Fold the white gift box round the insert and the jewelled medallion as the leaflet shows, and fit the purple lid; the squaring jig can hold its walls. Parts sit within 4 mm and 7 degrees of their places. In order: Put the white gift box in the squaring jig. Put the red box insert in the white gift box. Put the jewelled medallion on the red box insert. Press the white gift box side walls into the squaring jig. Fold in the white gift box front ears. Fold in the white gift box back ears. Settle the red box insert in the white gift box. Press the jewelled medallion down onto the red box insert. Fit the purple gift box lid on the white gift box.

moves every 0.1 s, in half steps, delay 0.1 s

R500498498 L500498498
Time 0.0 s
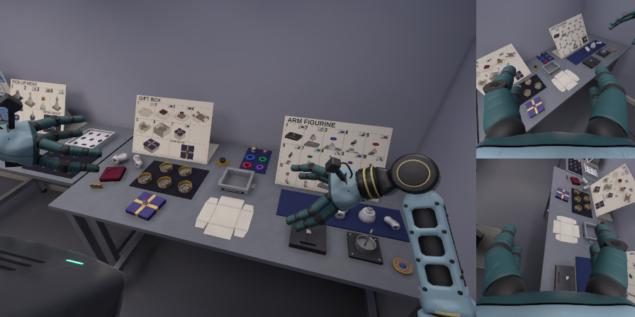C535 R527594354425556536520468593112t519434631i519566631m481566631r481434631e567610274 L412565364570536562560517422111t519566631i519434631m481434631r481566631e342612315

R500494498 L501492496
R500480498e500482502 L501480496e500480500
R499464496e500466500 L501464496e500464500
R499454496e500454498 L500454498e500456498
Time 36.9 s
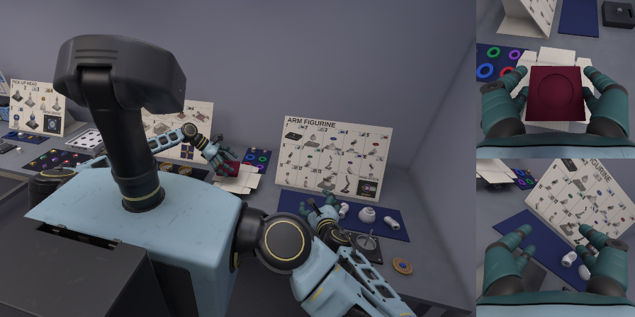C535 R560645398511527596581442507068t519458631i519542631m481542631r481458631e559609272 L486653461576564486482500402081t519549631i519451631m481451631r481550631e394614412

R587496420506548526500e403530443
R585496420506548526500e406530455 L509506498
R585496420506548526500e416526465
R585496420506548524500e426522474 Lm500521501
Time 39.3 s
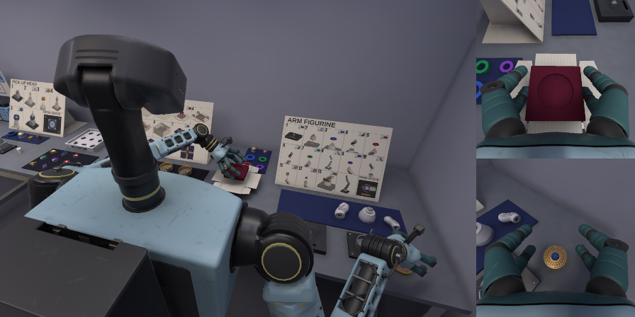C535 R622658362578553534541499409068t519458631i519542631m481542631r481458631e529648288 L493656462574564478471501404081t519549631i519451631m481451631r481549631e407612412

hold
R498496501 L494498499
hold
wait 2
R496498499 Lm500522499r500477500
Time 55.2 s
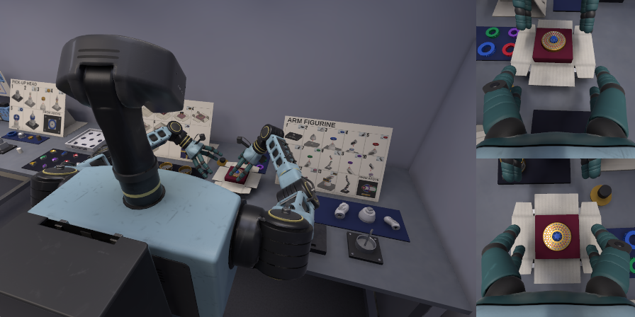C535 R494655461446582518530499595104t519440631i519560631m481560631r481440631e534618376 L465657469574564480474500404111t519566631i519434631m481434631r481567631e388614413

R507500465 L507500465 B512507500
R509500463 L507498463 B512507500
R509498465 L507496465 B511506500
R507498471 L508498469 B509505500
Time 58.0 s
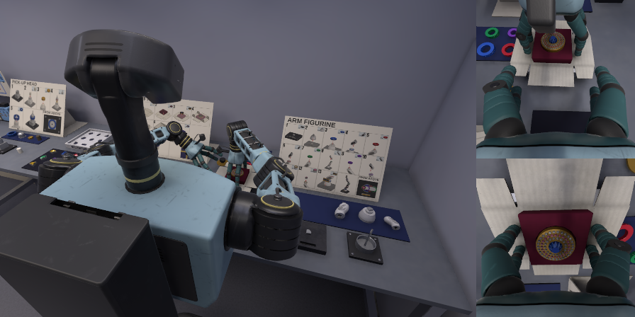C535 R492666463500600500530500595104t519440631i519560631m481560631r481440631e519612391 L465657469574564480473500404111t519566631i519434631m481434631r481567631e378615419

R497500489
R497500487500494500500
hold
R500498492i500499500
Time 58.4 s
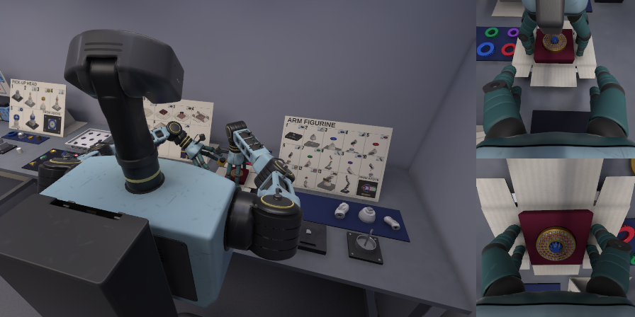C535 R491666462500600500528500596104t519440631i519561631m481560631r481440631e519612390 L465657469574564480473500404111t519566631i519434631m481434631r481567631e378615419

R501488494t500499500
R501476496500500502500
R503470497503500511500
R505470497505500520500
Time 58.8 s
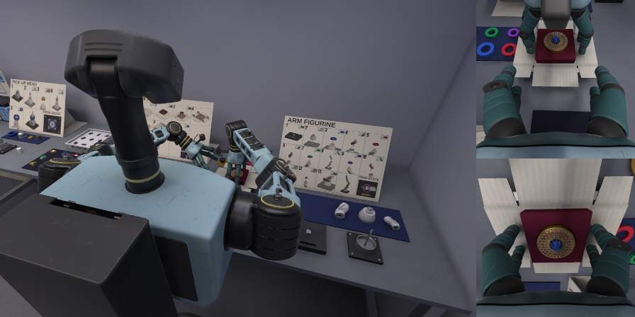C535 R491664461500600500527500596104t519439631i519560631m481560631r481440631e520613390 L465657469574564480473500404111t519566631i519434631m481434631r481567631e378615419

R509476496509500531500t500501500
R512480495511500540500
R512484495512500544500
R512484495513500546500
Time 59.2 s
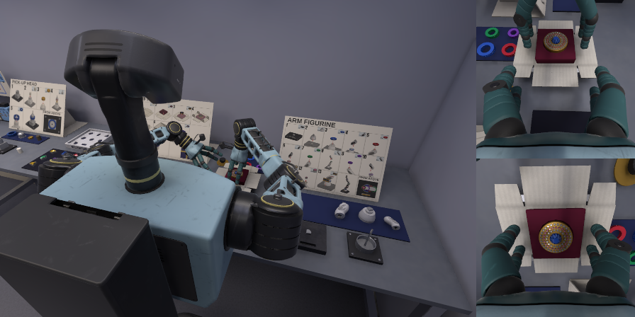C535 R492660461484599505527500596103t519440631i519560631m481560631r481440631e526615388 L465657469574564480473500404111t519566631i519434631m481434631r481567631e378615419

R512484495513500546500
R514484495511500546500e543526465
R514486495511500546500
R514486495512500544500
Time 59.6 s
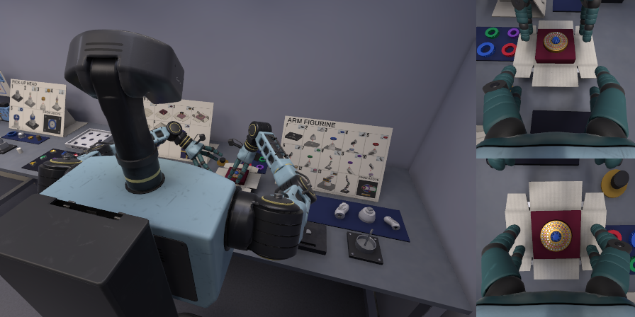C535 R493658461460591511527500596103t519440631i519560631m481560631r481440631e534621382 L465657469574564480473500404111t519566631i519434631m481434631r481567631e378615419

R511490497509500531500
R507492498506502518500
hold
hold
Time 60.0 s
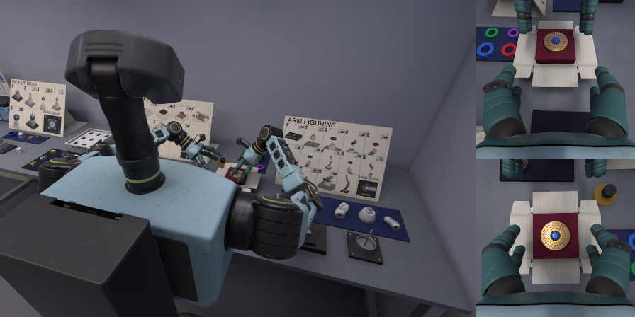C535 R494656461446582516527500596103t519440631i519560631m481560631r481440631e538624378 L465657469574564480473500404111t519566631i519434631m481434631r481567631e378615419

hold
R499514498500498502500 L507518496
R497528497 L514538493
R497536497 L523560491
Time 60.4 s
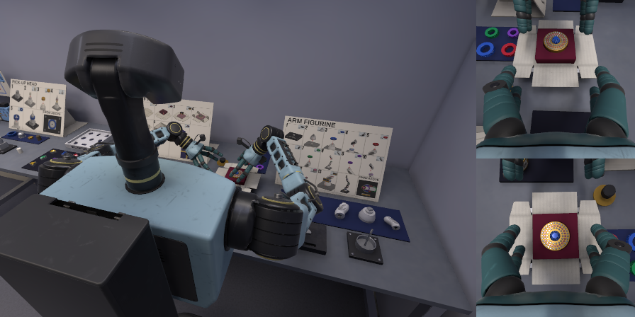C535 R494657461445582516527500596103t519440631i519560631m481560631r481440631e538624378 L466658469574564480473500404111t519566631i519434631m481434631r481567631e378615419

R497536497 L527566490500500502500
R499532498 L533552490
R499528498 L538532487
R500520498 L536504488502500500500
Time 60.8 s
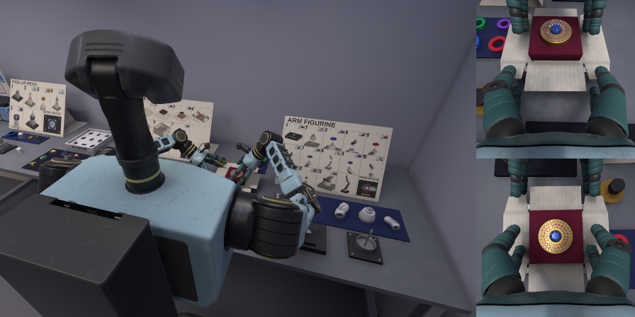C535 R493663461444582515527500596103t519440631i519560631m481560631r481440631e537626377 L470667468574564479473499404111t519566631i519434631m481434631r481567631e383619418

L530486489
L524472494
L520466495
L522462493r500499500
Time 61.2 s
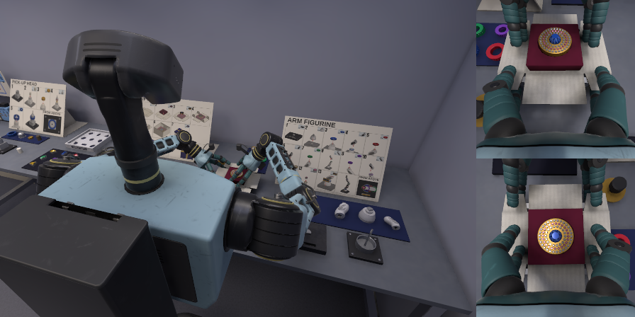C535 R493663461444582515527500596103t519440631i519560631m481560631r481440631e537626377 L474666466574564480473500404111t519566631i519434631m481434631r481567631e386619418

L527462492
L533466490
L538472489
L540482489r500499500
